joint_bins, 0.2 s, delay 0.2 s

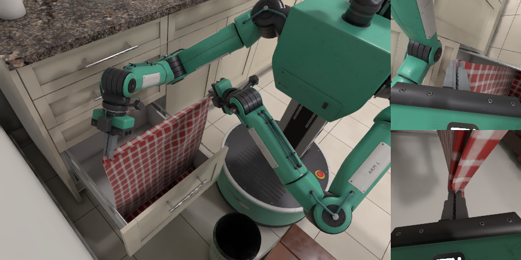R joints 45 32 -24 91 51 -85 9, 735 -275 701, 49 30 -82, -32 93 15, 2. L joints 55 4 -73 112 73 -58 93, 323 -248 724, -29 -79 -54, -12 59 -80, 2. Torso joints 369. Camera 911 163 1353, -51 -40 -76, -71 70 11

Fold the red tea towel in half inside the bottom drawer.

126 130 129 125 130 130 125 0 126 125 126 123 126 130 126 0 128
